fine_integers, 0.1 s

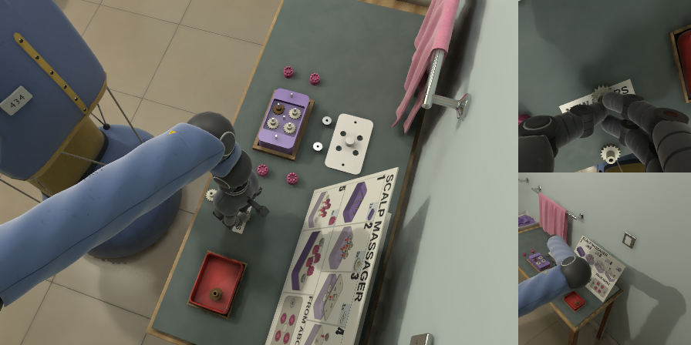R 692 2 55, -3 -1 -100, -27 -96 2, 0, tips 0 -9 175, 15 7 177, -15 7 176. Camera 942 -239 1114, -23 30 -93, 87 48 -5
69150,193,5505,30957,-4189,-418,0,0,-886,17470,1517,695,17668,-1517,711,17643

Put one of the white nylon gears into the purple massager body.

69082,184,5295,30945,-4191,-427,0,0,-786,17420,1517,633,17592,-1517,704,17634
